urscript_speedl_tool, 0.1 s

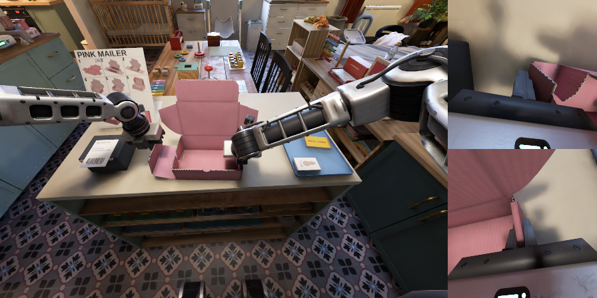R 55 449 376, 1 83 56, 100 0 -1, 9. L -241 445 382, 9 99 13, 100 -9 -3, 0. Base. Camera 476, 0 75 66, 100 0 0

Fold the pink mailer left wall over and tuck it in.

speedl(in_tool([0.000, 0.000, 0.000, 0.00, 0.00, 0.00]), a=5) # right
rq_move(255) # right
speedl(in_tool([0.017, 0.077, -0.071, -0.47, 0.17, 0.03]), a=5) # left
rq_move(255) # left
set_base([0.000, 0.000, 0.00])
